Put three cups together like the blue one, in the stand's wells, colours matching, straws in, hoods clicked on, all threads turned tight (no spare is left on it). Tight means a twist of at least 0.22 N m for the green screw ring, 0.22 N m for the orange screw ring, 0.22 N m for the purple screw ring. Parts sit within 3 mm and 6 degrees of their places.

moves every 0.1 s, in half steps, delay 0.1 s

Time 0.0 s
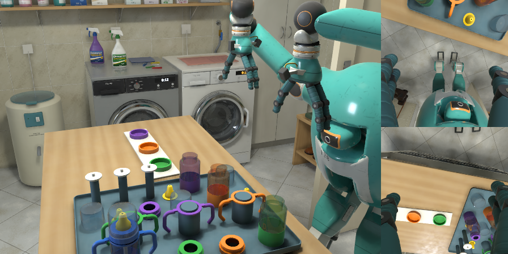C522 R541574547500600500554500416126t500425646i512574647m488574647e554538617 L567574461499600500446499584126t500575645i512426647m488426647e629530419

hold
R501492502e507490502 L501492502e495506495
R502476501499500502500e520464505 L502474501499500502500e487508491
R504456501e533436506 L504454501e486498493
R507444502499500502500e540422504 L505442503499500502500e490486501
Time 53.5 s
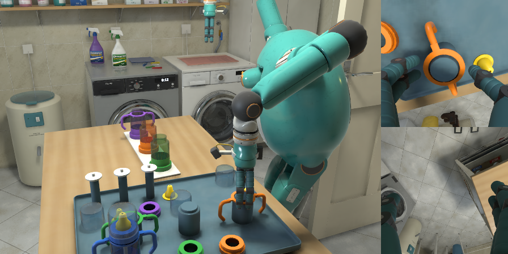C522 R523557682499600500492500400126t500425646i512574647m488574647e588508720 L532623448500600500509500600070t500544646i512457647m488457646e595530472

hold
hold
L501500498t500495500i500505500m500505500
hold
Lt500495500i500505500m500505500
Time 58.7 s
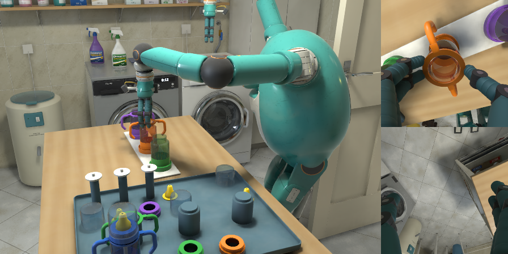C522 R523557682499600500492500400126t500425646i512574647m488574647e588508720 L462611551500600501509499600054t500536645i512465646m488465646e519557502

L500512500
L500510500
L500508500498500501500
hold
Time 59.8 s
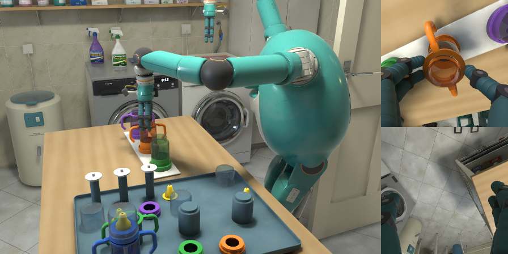C522 R523557682499600500492500400126t500425646i512574647m488574647e588508720 L462614551500600500509500600055t500537645i512465646m488465646e519558502

L500500500t500503500i500497500m500497500
L500492500t500504500i500496500m500496500
L500482500i500496500
L499468496e502478499
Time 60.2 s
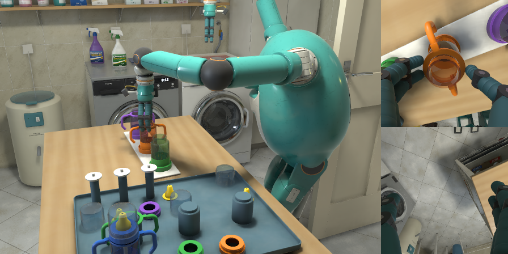C522 R523557682499600500492500400126t500425646i512574647m488574647e588508720 L462614551500600500509500600061t500540645i512462646m488462646e519558502

L501458489i500498500
L504458468m500499500
L505464443
L508478419
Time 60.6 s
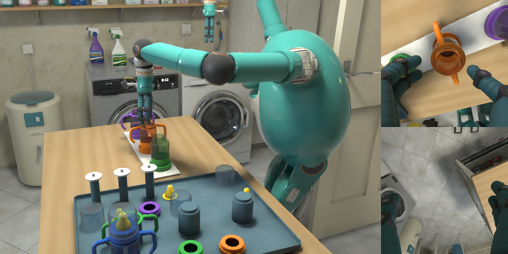C522 R523557682499600500492500400126t500425646i512574647m488574647e588508720 L463606548500600500509500600065t500542645i512459646m488460646e521554500

L512492406
L513500399
L511500400
L509502400
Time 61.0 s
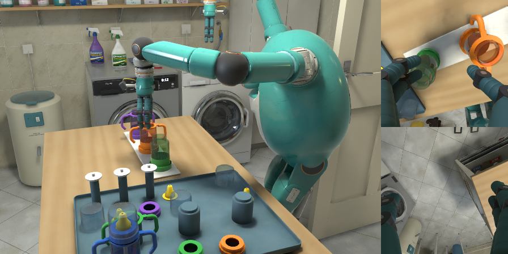C522 R523557682499600500492500400126t500425646i512574647m488574647e588508720 L465603528500600500509500600065t500542645i512459646m488459646e529552490

L509502402
L511504400
L511504402
L511504402
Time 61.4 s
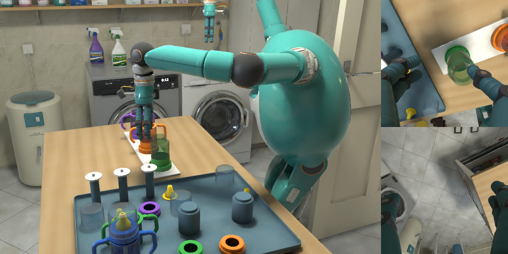C522 R523557682499600500492500400126t500425646i512574647m488574647e588508720 L467603506500600500509500600065t500542645i512459646m488459646e538551483

L511506402
L509506409
L508504415
L507502432
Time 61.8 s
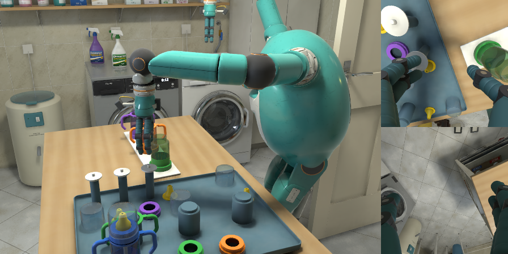C522 R523557682499600500492500400126t500425646i512574647m488574647e588508720 L469605485500600500509500600065t500542645i512459646m488459646e544551479

L505502455
L502502477
hold
hold
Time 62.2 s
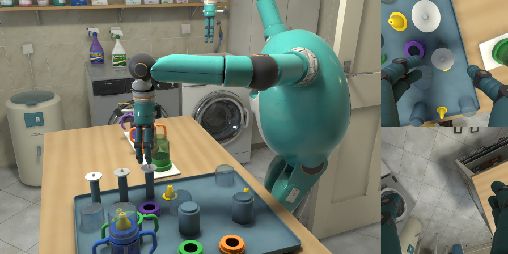C522 R523557682499600500492500400126t500425646i512574647m488574647e588508720 L470605474500600500509500600065t500542645i512459646m488459646e545551478

hold
L500516500t500495500i500505500m500505500
L502532499
L502538499t500495500i500505500m500505500
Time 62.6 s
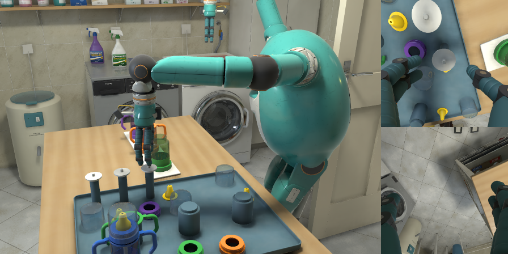C522 R523557682499600500492500400126t500425646i512574647m488574647e588508720 L470608474499600500509500600061t500540645i512461646m488461646e545552478

L502534499t500497500e499504498
L500530500t500499500e498502501
L500520500
L500510500
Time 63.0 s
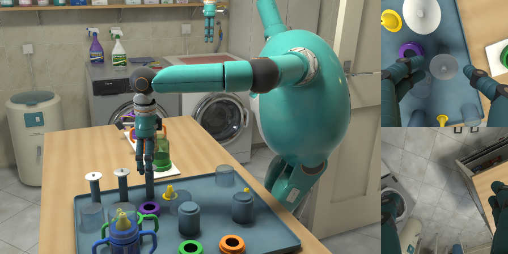C522 R523557682499600500492500400126t500425646i512574647m488574647e588508720 L470614474500600500509500600055t500536645i512464647m488464646e546553477

L500504500
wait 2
L502500499t500492500i500508500m500508500
L502502499t500498500i500501500m500501500
Lt500494499i500504499m500504499
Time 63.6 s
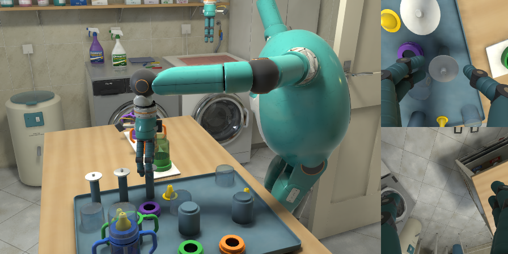C522 R523557682499600500492500400126t500425646i512574647m488574647e588508720 L470615474500600500509500600052t500535646i512466647m488466647e546553477

Lt500495500i500505500m500505500
Li500505500m500505500
Lt500496500i500504500
Lt500499500i500501500m500501500
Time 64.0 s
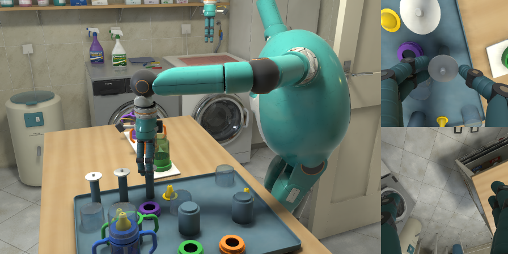C522 R523557682499600500492500400126t500425646i512574647m488574647e588508720 L470616474500600500508500600040t500528645i512471646m488471646e546553477

L500496500t500496499i500503500m500503500
L500478500t500492498i500506499m500506499
L500454500t500489497i500508498m500508498
L500426500
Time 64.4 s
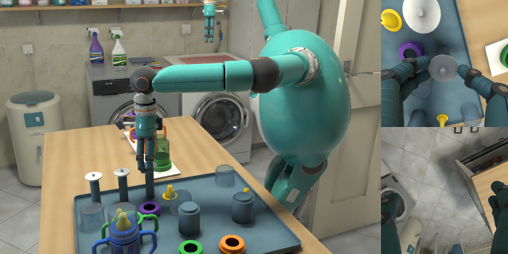C522 R523557682499600500492500400126t500425646i512574647m488574647e588508720 L470612474499600500509500600037t500527645i512473647m488472647e546553477

L500406500t500489497i500509498m500509498
L500398500
L499398502501500498500
L496408507
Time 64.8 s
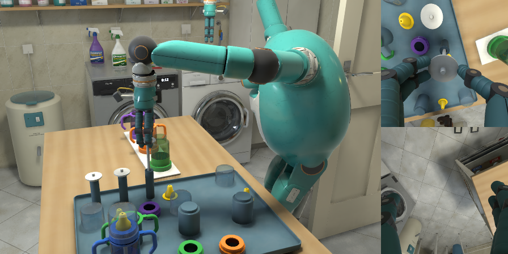C522 R523557682499600500492500400126t500425646i512574647m488574647e588508720 L471592474499600500508500600037t500527645i512473646m488473646e545547479

L490420517
L476448542
L462470566
L454484585
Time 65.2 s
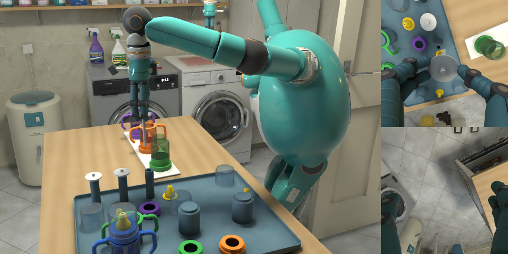C522 R523557682499600500492500400126t500425646i512574647m488574647e588508720 L467577480500600500509500600036t500527645i512473646m488473646e539543484

L452488593
L459492596
L467492600
L477490601e475480538
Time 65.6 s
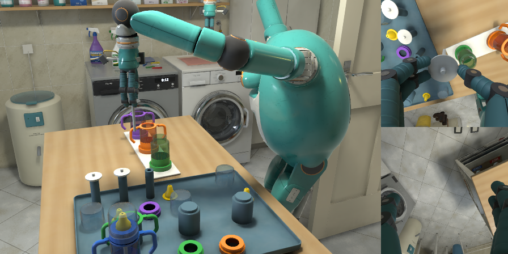C522 R523557682499600500492500400126t500425646i512574647m488574647e588508720 L458575501501600500509500600036t500527645i512473646m488473646e529542494

L486490603501500502500e482478532
L497490604e483478529
L505490604e488480526
L515492604500500500500
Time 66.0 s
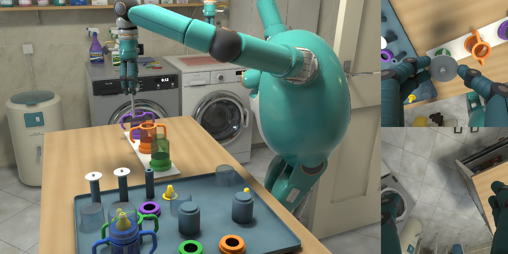C522 R523557682499600500492500400126t500425646i512574647m488574647e588508720 L455572524500600500509500600036t500527645i512473646m488473646e524538501

L522492600
L525496595
L524506583
L517534556
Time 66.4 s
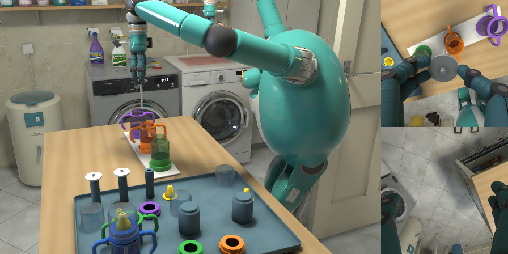C522 R523557682499600500492500400126t500425646i512574647m488574647e588508720 L460571545500600500509500600036t500527645i512473646m488473646e521536506

L510562528
L505586511
L501596502
L499600498
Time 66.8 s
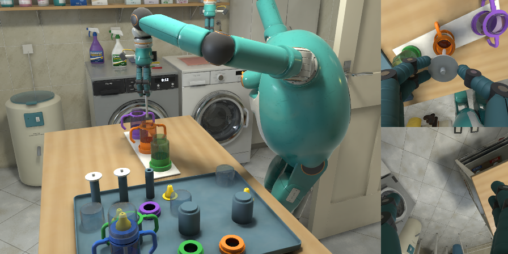C522 R523557682499600500492500400126t500425646i512574647m488574647e588508720 L462586551500600500509500600036t500527645i512473646m488473646e520541506

L499592498e501532487
L499572498
L500548500
L502528501
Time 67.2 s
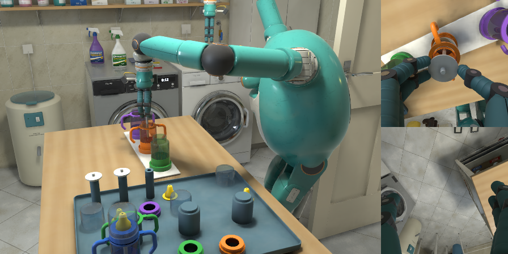C522 R523557682499600500492500400126t500425646i512574647m488574647e588508720 L462604551500600500508500600036t500527645i512473646m488473646e520548503

L500508500
hold
hold
L501508502
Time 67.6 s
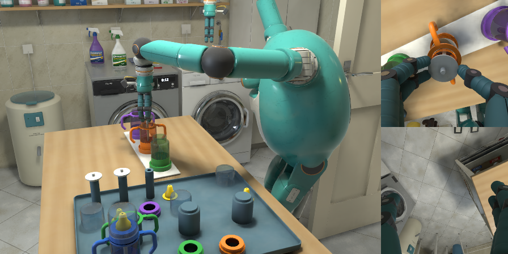C522 R523557682499600500492500400126t500425646i512574647m488574647e588508720 L462606551500600500508500600036t500527645i512473646m488473646e520550503

L501514502
L500516500
L500512500
L500508500
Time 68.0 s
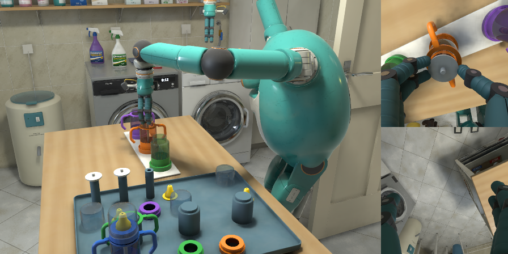C522 R523557682499600500492500400126t500425646i512574647m488574647e588508720 L462609551500600500509500600036t500527645i512473646m488473646e520551502

L500504500
hold
L500502500
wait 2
L500502500t500492498i500506499m500506499
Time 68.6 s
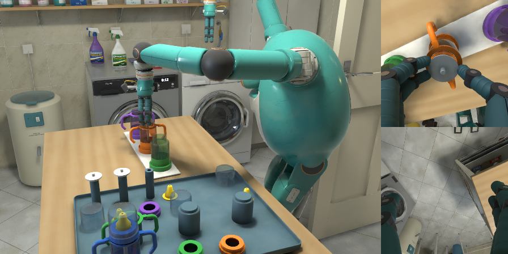C522 R523557682499600500492500400126t500425646i512574647m488574647e588508720 L462610551500600500509500600036t500527645i512473646m488473646e520551502

Lt500497500i500502500m500502500
Lt500501500i500499500m500499500
Lt500502500i500498500m500498500
L500500500t500503500i500497500m500497500
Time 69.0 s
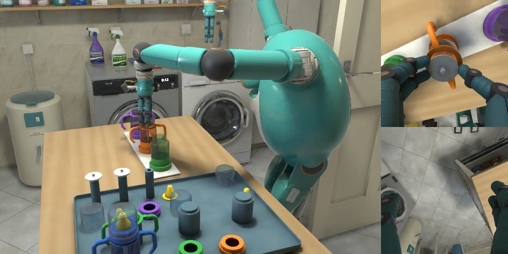C522 R523557682499600500492500400126t500425646i512574647m488574647e588508720 L462610551500600500509500600039t500528646i512472647m488472647e520551502

L500494500t500504500i500496500m500496500
L500484500t500505500m500496500
L503478497m500498500
L514480484500496500500m500499500
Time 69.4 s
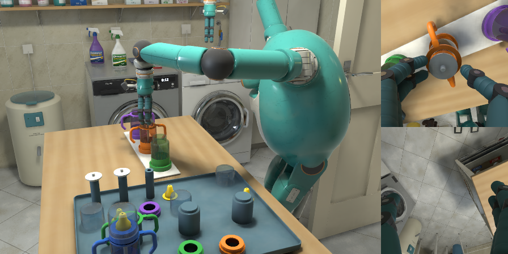C522 R523557682499600500492500400126t500425646i512574647m488574647e588508720 L462608551500600500509500600047t500533645i512468647m488468646e520551502

L529482469500494500500i500499500
L549490450500492500500
L565498433500488500500
L571502425500486500500
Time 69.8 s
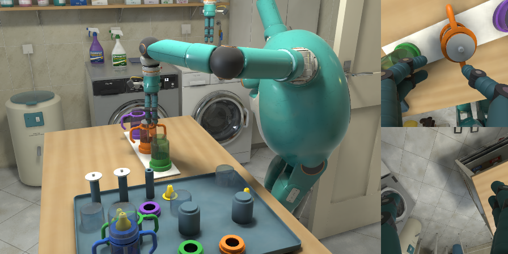C522 R523557682499600500492500400126t500425646i512574647m488574647e588508720 L470605543500600500503500600049t500534645i512468647m488468646e526548495

L573504423500486500500
L573508423499486498500
L571514425499486498500
L571518425499486498500
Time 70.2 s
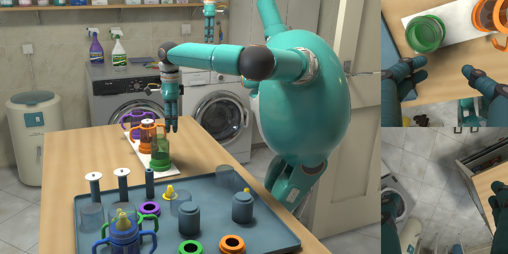C522 R523557682499600500492500400126t500425646i512574647m488574647e588508720 L486606526500600500492500600049t500534645i512467647m488468646e543546480

L571520425500486500500
L571522425500486500500
L571522425499486498500
L571520425499486498500
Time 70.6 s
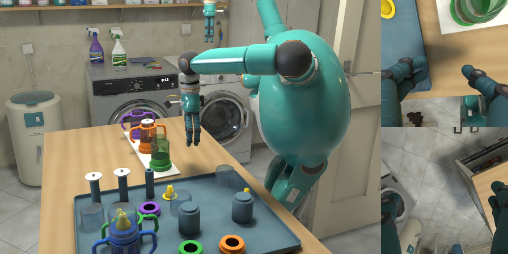C522 R523557682499600500492500400126t500425646i512574647m488574647e588508720 L502611509499600500482500598049t500534645i512467647m488468646e563542472

L570520428500486500500
L572522427500486500500
L571520425500486500500e584478505
L569520426500486500500
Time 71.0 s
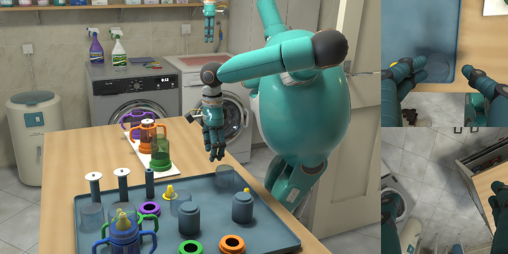C522 R523557682499600500492500400126t500425646i512574647m488574647e588508720 L518616493500600500471500596049t500534645i512467647m488468646e583535470

L570522428500486500500
L568522428499488498500
L561518434499488498500
L548514448500490500500
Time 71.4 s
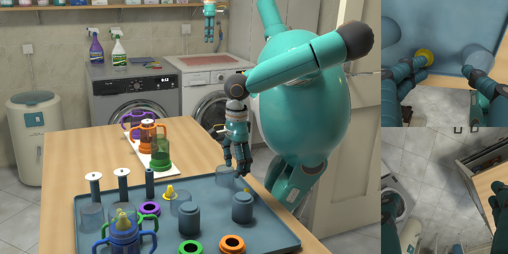C522 R523557682499600500492500400126t500425646i512574647m488574647e588508720 L532620477500600500462500592049t500534645i512467647m488468646e599531473

L534510464500494500500
L518504481
L505500495500498500500
L500500500
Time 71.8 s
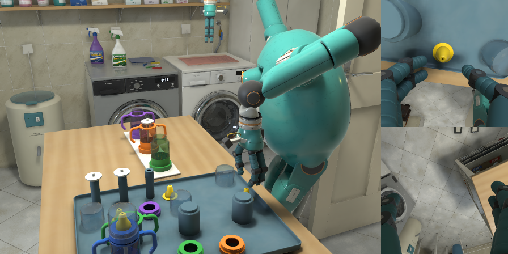C522 R523557682499600500492500400126t500425646i512574647m488574647e588508720 L539622470500600500458500591049t500534645i512467647m488468646e605529475

hold
L500502500t500496500i500504500m500504500
L498516501t500488500i500512500m500512500
L496530499t500488500i500512500m500512500
L498536499t500498500i500502500m500502500
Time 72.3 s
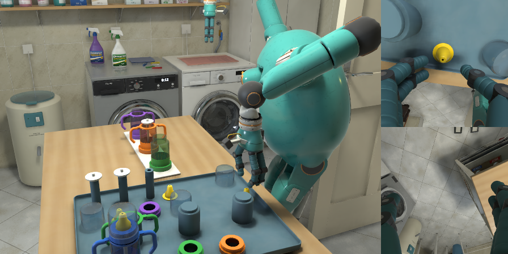C522 R523557682499600500492500400126t500425646i512574647m488574647e588508720 L539624470500600500457500590041t500530646i512471647m488471647e604529475

L499536498t500494498i500505499m500504499
L500528500t500499500i500501500m500501500
L500520500t500494499i500505499m500505499e493510496
L500510500t500492498i500506498m500507498
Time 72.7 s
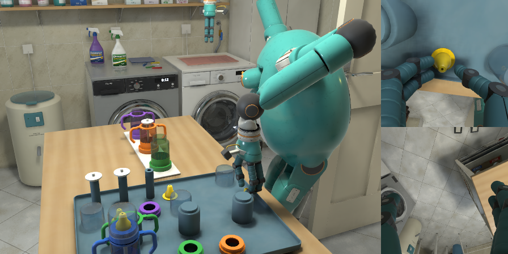C522 R523557682499600500492500400126t500425646i512574647m488574647e588508720 L538631470500600500457500590027t500522645i512478646m488478646e600530473

Lt500500501i500501500m500501500
Lt500497500i500503500m500502500
Lt500503501i500498501m500498501
Lt500498501i500502501m500502501
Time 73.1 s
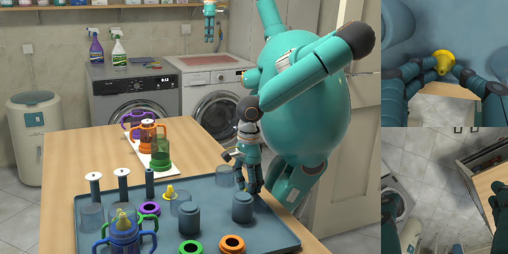C522 R523557682499600500492500400126t500425646i512574647m488574647e588508720 L538632470500600500457500590019t500518645i512482646m488482646e600531473

Lt500497501i500503501m500503501
hold
Lt500495500i500505500m500505500
Lt500495500i500505500m500505500
Lt500495500i500505500m500505500
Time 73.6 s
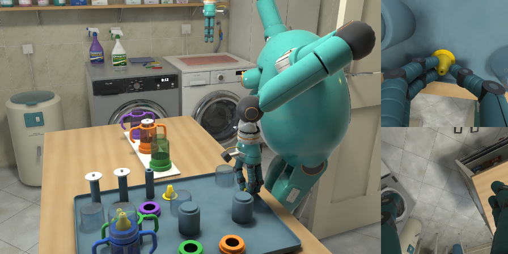C522 R523557682499600500492500400126t500425646i512574647m488574647e588508720 L538632470500600500457500590013t500515646i512485647m488485647e600531473

Lt500495500i500505500m500505500
Lt500499499i500501499m500501499
L501502498t500496498i500503499m500503499
Lt500493496i500505497m500505497
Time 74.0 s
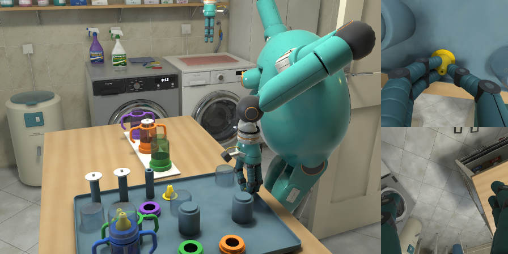C522 R523557682499600500492500400126t500425646i512574647m488574647e588508720 L538632470500600500457500590006t500511646i512489647m488488647e600531473

L500496500t500493497i500505498m500505498
L495478505
L489460511500496500500
L472446528500486500500
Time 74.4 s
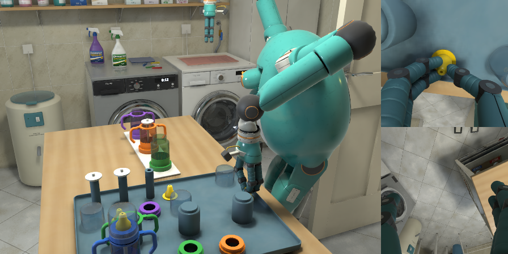C522 R523557682499600500492500400126t500425646i512574647m488574647e588508720 L538630470500600500457500590004t500510645i512489646m488489646e601530473

L455440547500480500500
L444446561500476500500
L436456565500472500500
L433466567500468500500
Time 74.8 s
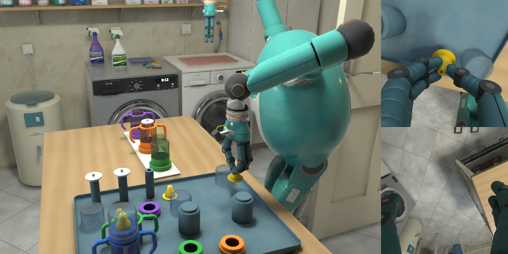C522 R523557682499600500492500400126t500425646i512574647m488574647e588508720 L529618480500600500445500584004t500510645i512489646m488489646e598530473

L430472572500468500500
L430474572500468500500
L428474573500468500500
L430474572500468500500
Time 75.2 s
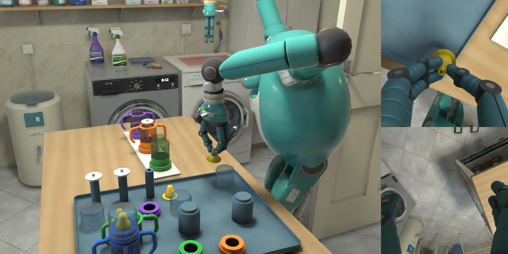C522 R523557682499600500492500400126t500425646i512574647m488574647e588508720 L515611495500600500427500569004t500510645i512489646m488489646e583535470

L432476570500468500500
L430476572501468502500e407526516
L430476572499468502500e407520525
L430474572498468501500e407514533
